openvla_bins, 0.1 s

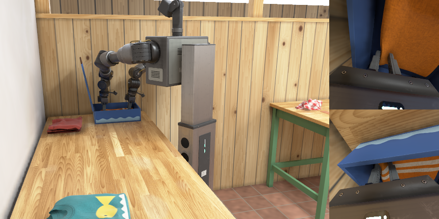R -270 0 2286, -22 92 33, 24 38 -89, 22. L -445 11 2241, -7 92 37, 25 38 -89, 23. Base. Camera 590, 0 -97 -24

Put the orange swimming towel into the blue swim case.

128 128 129 128 128 128 73 128 128 129 128 128 128 74 128 128 128
